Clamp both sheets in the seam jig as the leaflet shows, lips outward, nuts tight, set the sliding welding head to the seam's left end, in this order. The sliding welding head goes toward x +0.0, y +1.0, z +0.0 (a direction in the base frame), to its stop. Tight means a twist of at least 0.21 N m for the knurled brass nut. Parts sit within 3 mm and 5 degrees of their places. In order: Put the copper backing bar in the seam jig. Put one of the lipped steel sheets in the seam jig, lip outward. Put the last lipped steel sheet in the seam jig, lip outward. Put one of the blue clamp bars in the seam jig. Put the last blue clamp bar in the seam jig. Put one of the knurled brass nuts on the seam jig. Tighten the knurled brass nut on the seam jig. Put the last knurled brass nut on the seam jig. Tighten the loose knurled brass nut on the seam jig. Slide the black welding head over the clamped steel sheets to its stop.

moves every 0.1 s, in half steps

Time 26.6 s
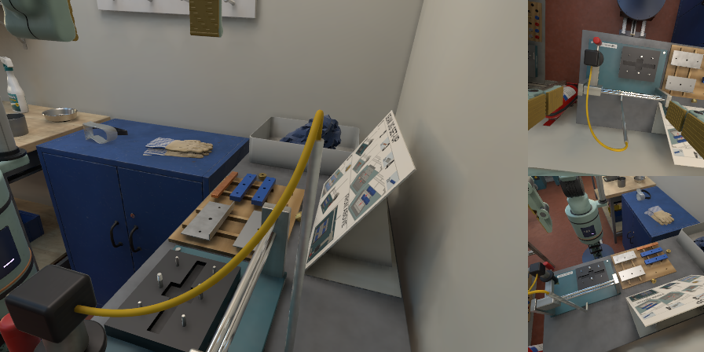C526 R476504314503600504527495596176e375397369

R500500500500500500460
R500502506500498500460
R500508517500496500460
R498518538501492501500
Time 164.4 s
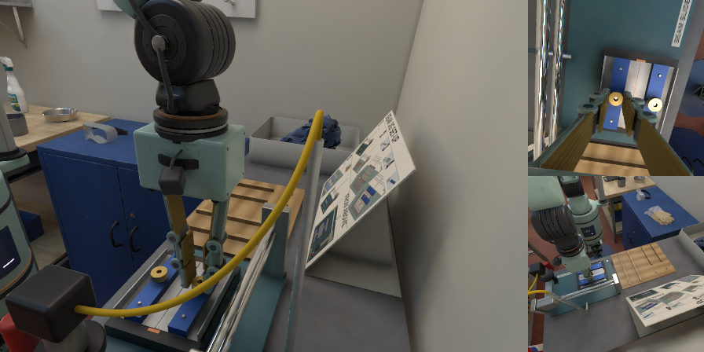C526 R479590340496600504405495531025e407414368

R500500503500582500500
R500500503501580499500
R500500503501580499500
R501502501501580499500
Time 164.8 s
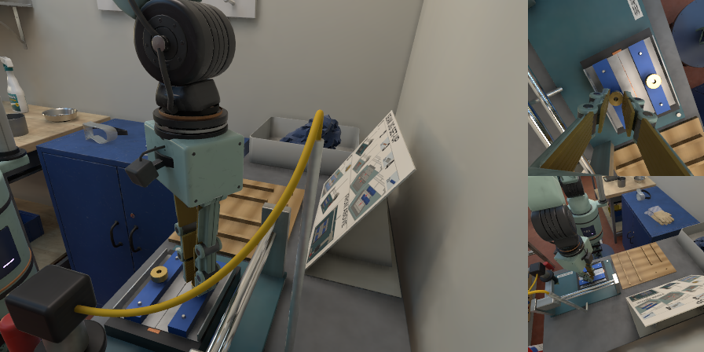C526 R478590340499600505440495580025e407414368

R501502501500582500500
R501502501500582500500
R501502501501580499500
R501500501501580499500
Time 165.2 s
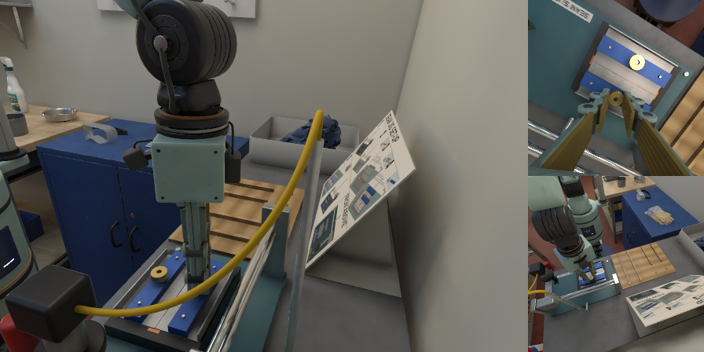C526 R477590341502600505498495600025e407414368

R503500500500580500500
R503500500500580500500
R503500500501580499500
R503500500499580499500
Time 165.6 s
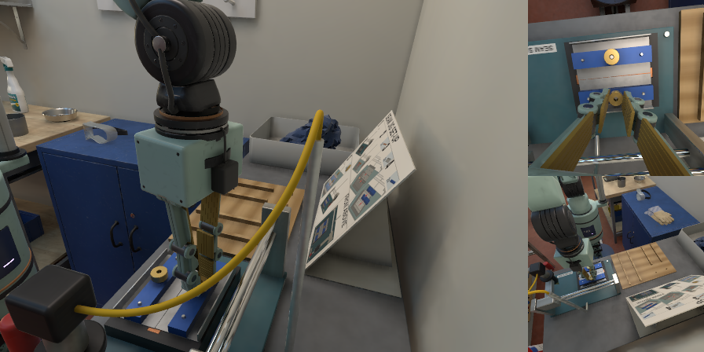C526 R477590342504600503555495583025e407415368

R503500500500580500500
R503500500500580500500
R501500499500580500500
R501500499499580499500
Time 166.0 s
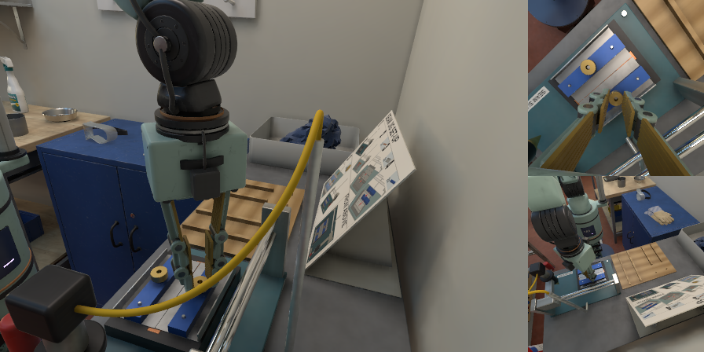C526 R477590343505600500593495537025e407415368

R501500499499580499500
R501500499499580499500
R501500499500580500500
R501500499500580500500
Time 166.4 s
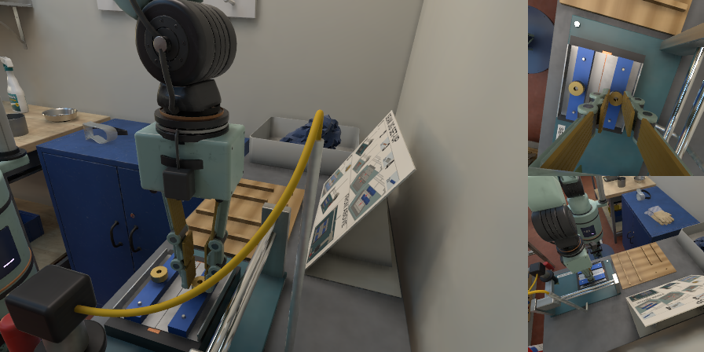C526 R478590344504600497597495477025e407415368

R501500499500580500500
R501502499500580500500
R500502497500580500500
R499500499500580500500
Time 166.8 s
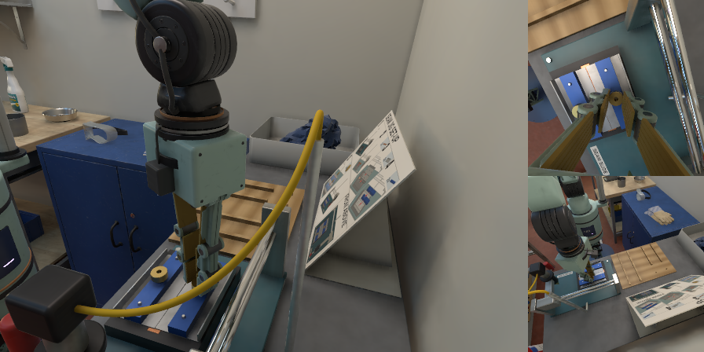C526 R479590344501600495566495425025e407415368

R499500499500580500500
R499500499500580500500
R499500499500580500500
R499500499500580500500
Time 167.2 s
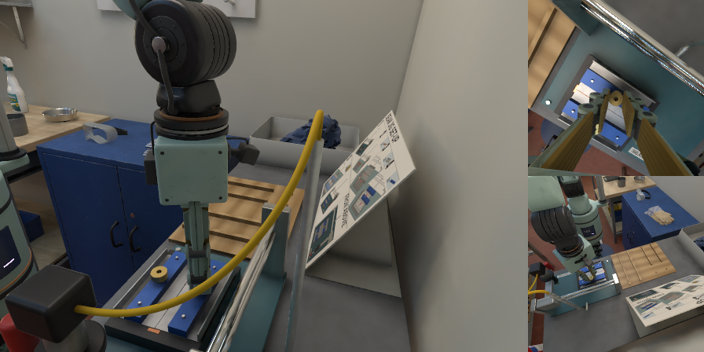C526 R480590343498600495511495401025e407415368

R499500499500560500500
R499500499500528500500
hold
hold
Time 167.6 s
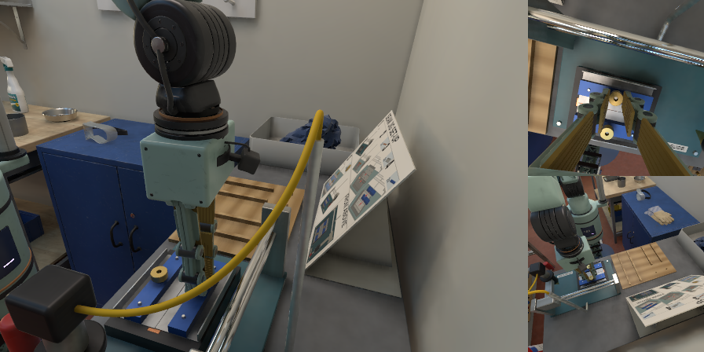C526 R481590343497600496483495402025e407415368

R497500500500500500515
R497500500500500500509
hold
hold
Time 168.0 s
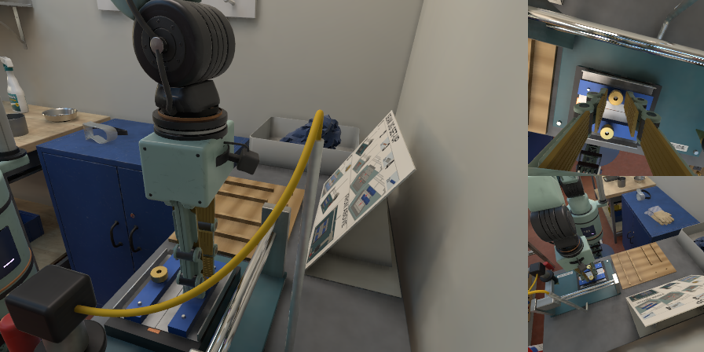C526 R480590343497600496482495402034e407415368

R500500500
hold
R500500500500494500500
R500500500500466500500
R500500500500434500500
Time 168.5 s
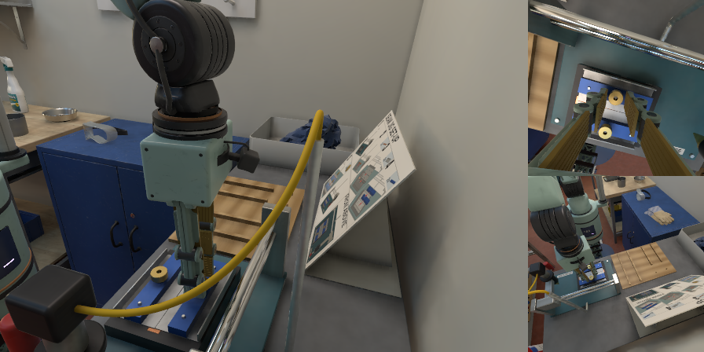C526 R480590343497600496493495400034e407415368

R500500500500422500500
R501500501500420500500
R501500501500420500500
R501500499500420500500
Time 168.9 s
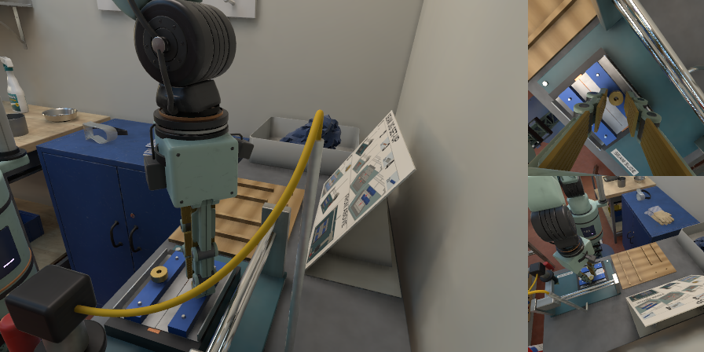C526 R480590344500600495551495414034e407415368

R500500497500420500500
R500502500500420500500
R501502501500420500500
R500500500500420500500
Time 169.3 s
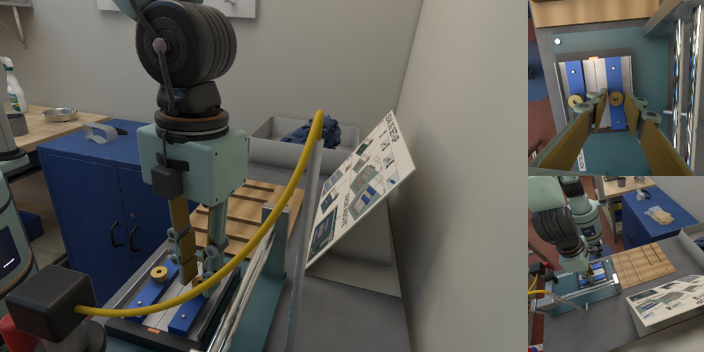C526 R479591344503600496591495459034e408415368

R500498500500420500500
R500498500500422500500
R500500500500420500500
R500500500500420500500
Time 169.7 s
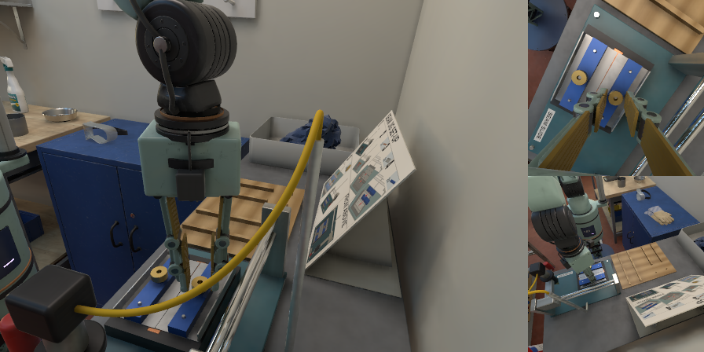C526 R478590343505600499598495519034e407415368

R500500500500420500500
R500500500500420500500
R499500499500422500500
R499498499500422500500
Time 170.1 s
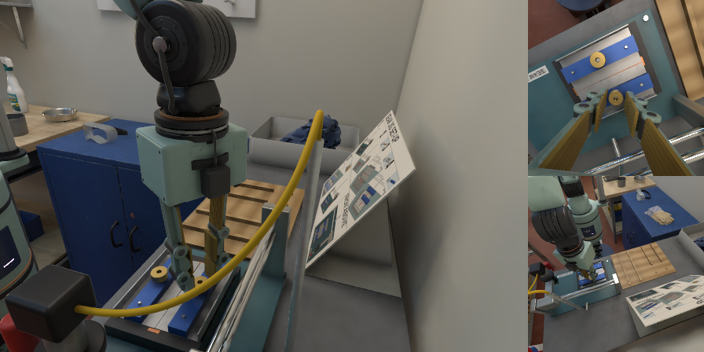C526 R477590342505600502569495572034e407415368

R499498501500420500500
R499500501500420500500
R501502501500420500500
R500502500500420500500
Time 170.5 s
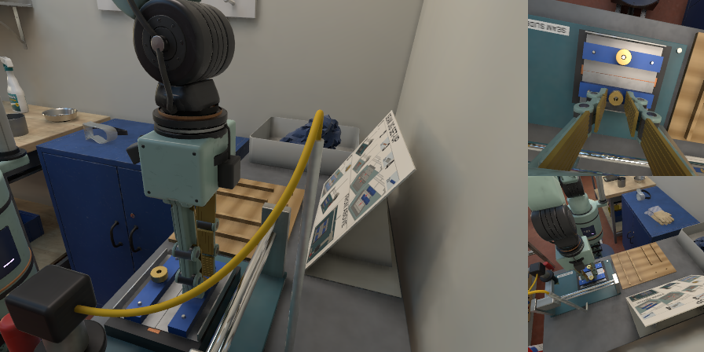C526 R477590341503600504516495599034e407414368

R501502501500420500500
R500500500500422500500
R500500500500420500500
R500500500500420500500
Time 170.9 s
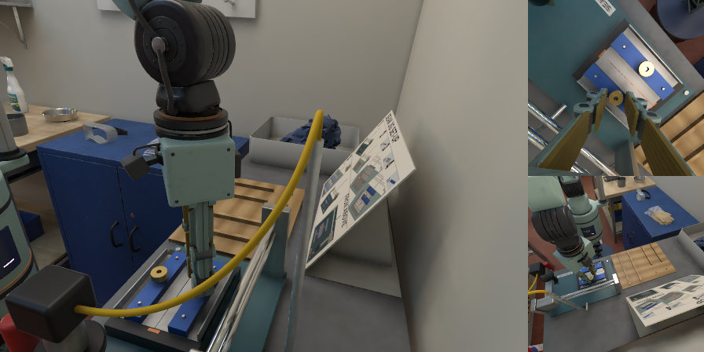C526 R478590341500600506456495590034e407415368

R501500499500420500500
R501500499500420500500
R500500500500420500500
R500500500500422500500
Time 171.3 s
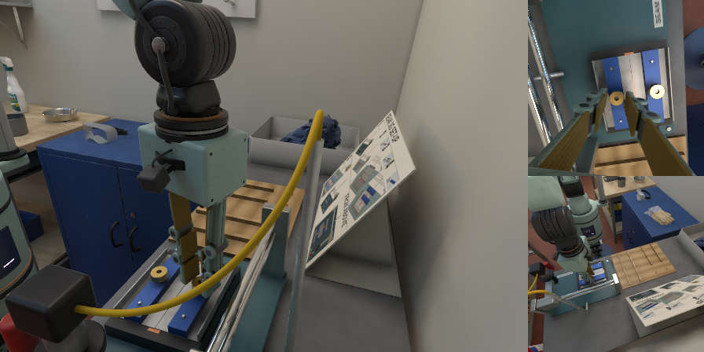C526 R479590340497600505413495548034e407415368

R499500499500422500500
R499500499500420500500
R500500500500420500500
R500500500500420500500
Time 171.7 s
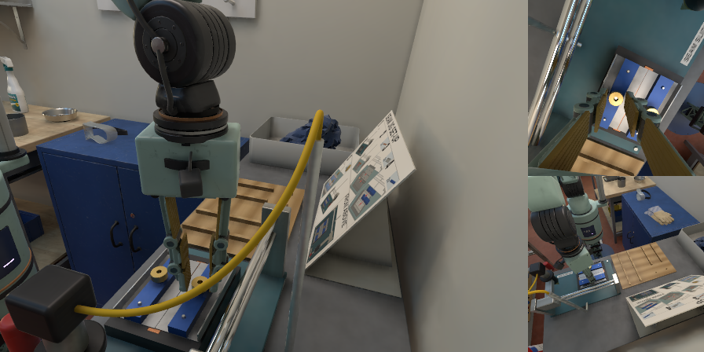C526 R480590341495600502401495490034e407415368

R500500500500420500500
R500500500500426500500
R500500500500454500500
hold
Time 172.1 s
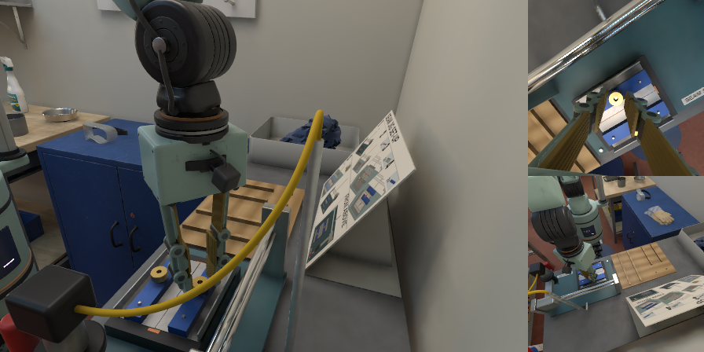C526 R480591341494600499418495443034e407415368

hold
hold
R500500500500500500466
hold
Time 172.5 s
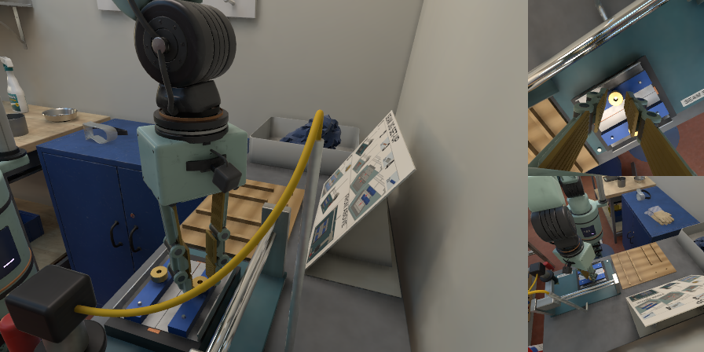C526 R480590341494600499419495442034e407415368

hold
hold
hold
hold
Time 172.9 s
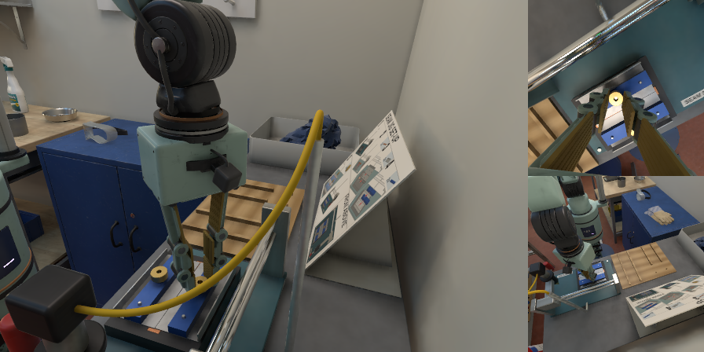C526 R480590341494600499419495442025e407415368

R500500500500520500500
R500500500500552500500
R500500503500572500500
R500500503500578500500
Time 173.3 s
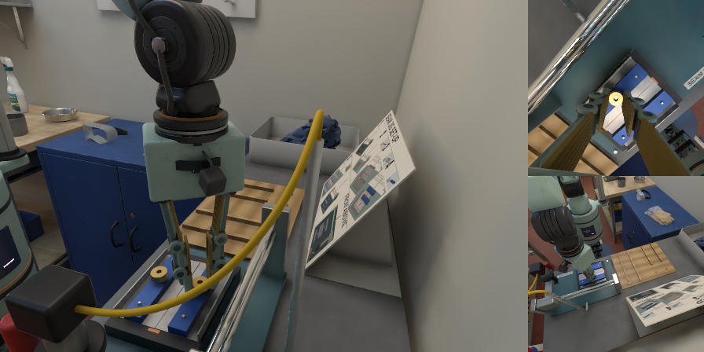C526 R480590341494600501404495472025e407415368

R499500501500580500500
R500500500500580500500
R500500500500580500500
R500500500500580500500
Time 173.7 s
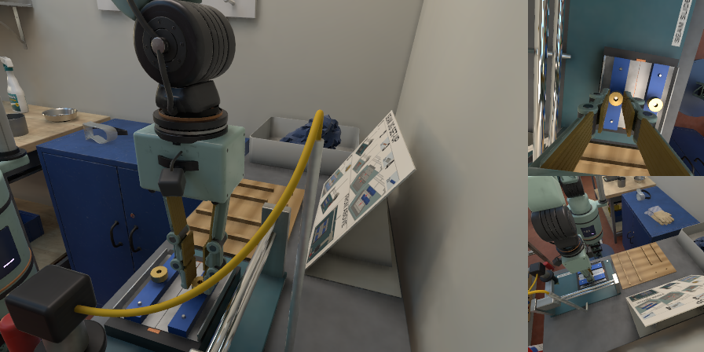C526 R479591340496600504405495532025e407415368

R500500500500580500500
R501500501500580500500
R501500501500580500500
R501500501500580500500
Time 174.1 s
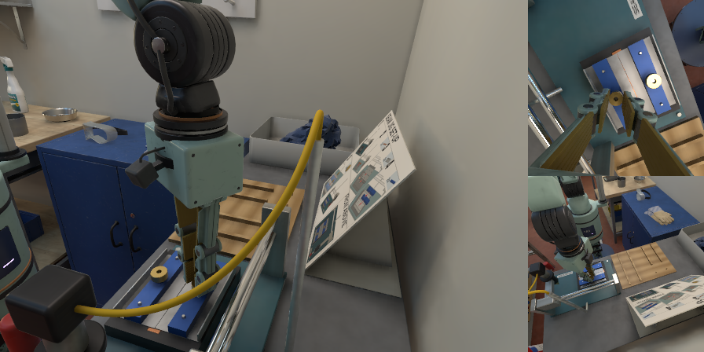C526 R478591340499600505441495581025e407415368

R503500500500580500500
R503498500500580500500
R501498501500580500500
R501498501501578499500
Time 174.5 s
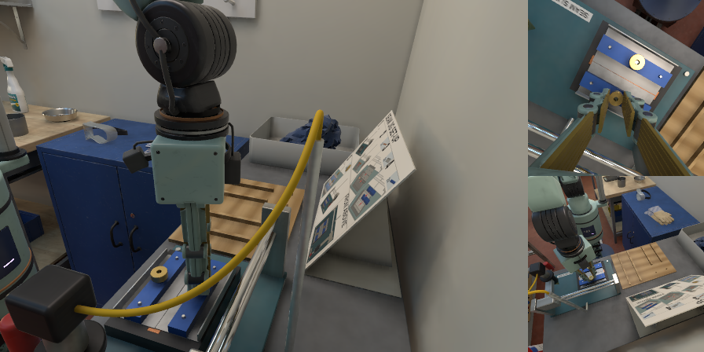C526 R477591341502600505498495600025e407415368

R501498501501580499500
R503498500500580500500
R503498500500580500500
R501498501500580500500
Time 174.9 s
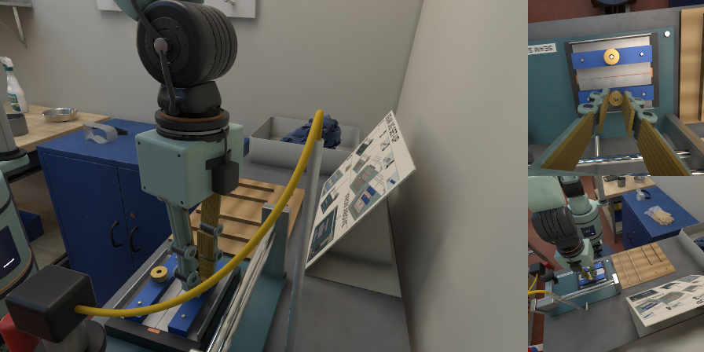C526 R477591342504600503555495583025e408415368

R501500501499580499500
R501500501499580499500
R503500500500578500500
R503500500501578499500
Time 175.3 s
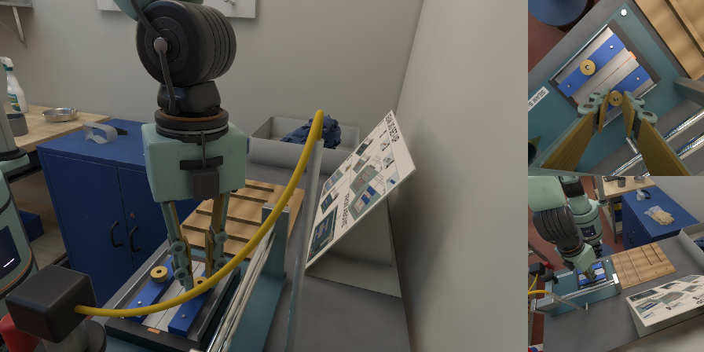C526 R477591343505600499593496536025e408415368

R501500499501580499500
R501500499499580499500
R501500499500580500500
R501500499500580500500
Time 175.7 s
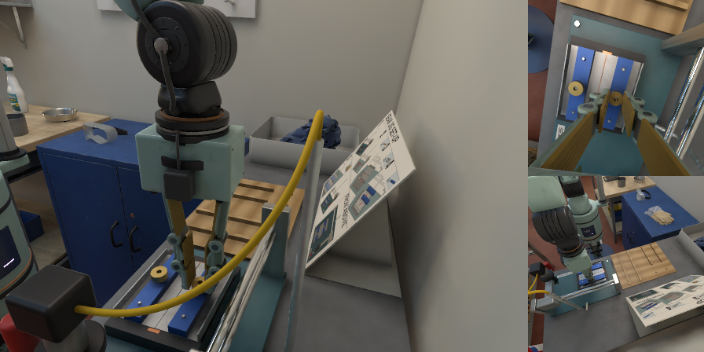C526 R478591344504600497597496477025e408415368

R501500499500580500500
R501500499499580499500
R501500499499580499500
R501500499499580499500
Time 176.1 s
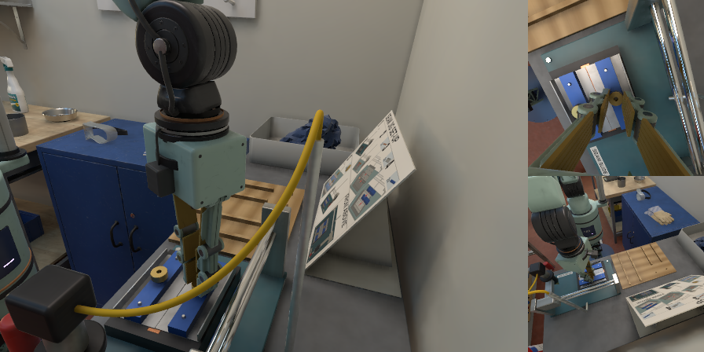C526 R479591344501600495566496425025e408415368

R500500500499580499500
R500500500499580499500
R500500500500580500500
R500500500500580500500
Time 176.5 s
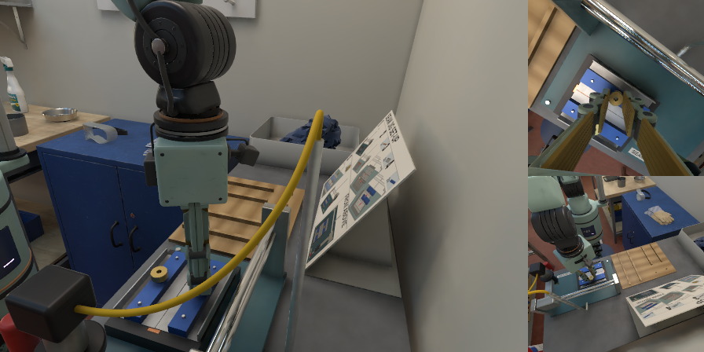C526 R480591343498600495511495401025e408415367

R499500501500562500500
R499500501500530500500
hold
hold
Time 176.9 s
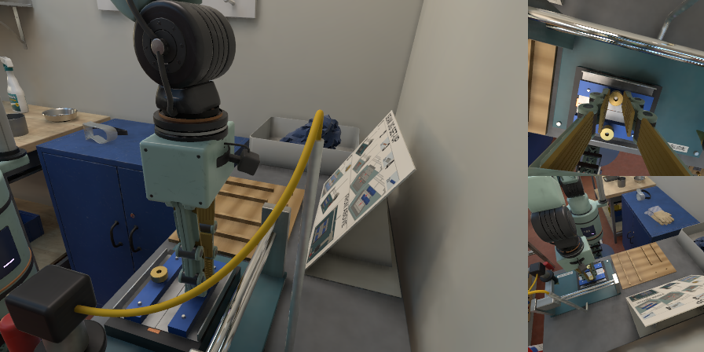C526 R480591343497600496482495402025e407415368

R499500501500498500514
R499500501500498500509
hold
hold
hold
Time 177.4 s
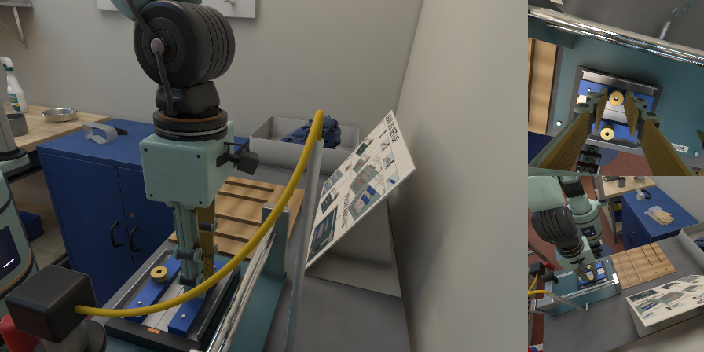C526 R480591343497600496483495402034e407415368

hold
R500500500500494500500
R500498500500468500500
R501498499500436500500
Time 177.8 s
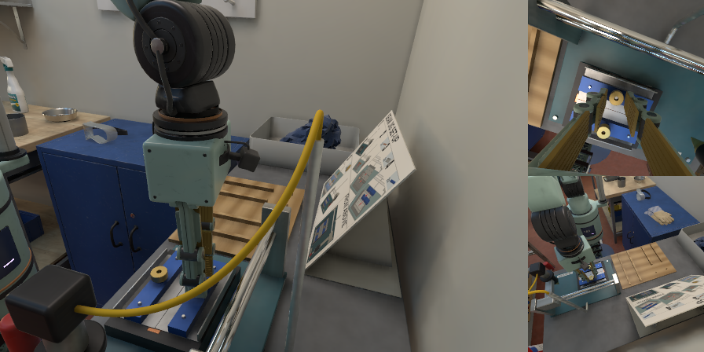C526 R480590343498600495500495400034e407415368

R501500499500422500500
R500502500500420500500
R500502500500422500500
R500500500500422500500
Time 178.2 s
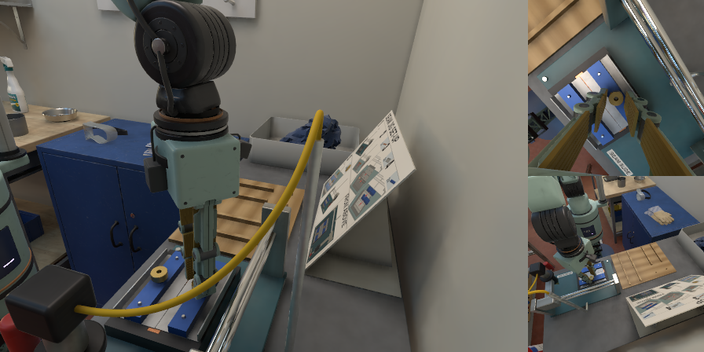C526 R479591344501600495557495418034e407415368

R500500500500420500500
R499500501500420500500
R499500501500422500500
R500500500500422500500
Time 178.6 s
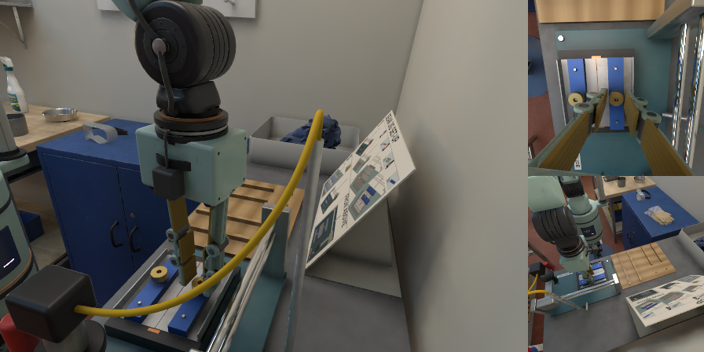C526 R478591344504600496593495465034e407415368

R501498499500420500500
R501500499500420500500
R500500500500422500500
R500502500500422500500
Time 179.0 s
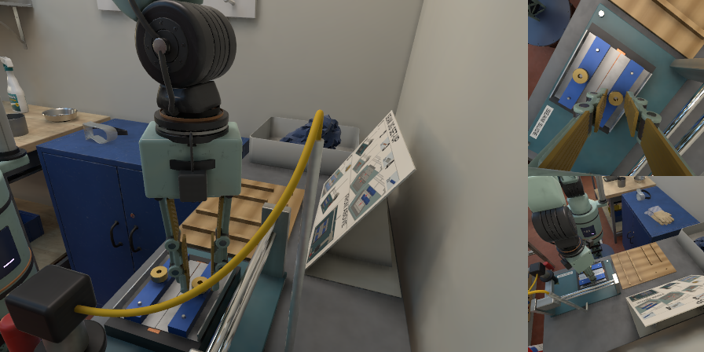C526 R478591343505600499597495524034e408415368

R500500500500422500500
R501500499500420500500
R500500500500422500500
R500500500500422500500
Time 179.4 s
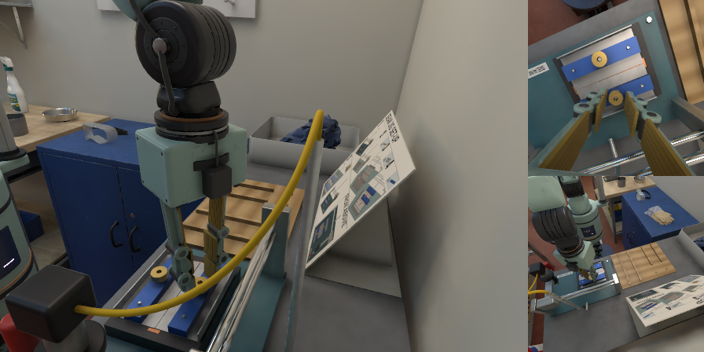C526 R477591342505600502566495575034e408415368

R500500500500422500500
R500500500500422500500
R500500500500420500500
R499500501500420500500
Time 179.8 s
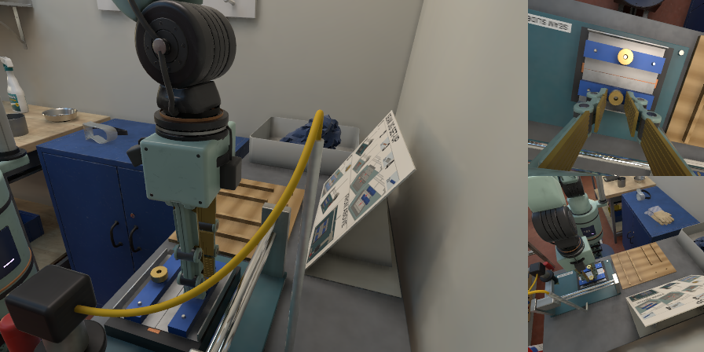C526 R477591341503600505511495599034e408415368

R500500500500422500500
R500500500500422500500
R500500500500422500500
R500500500500426500500
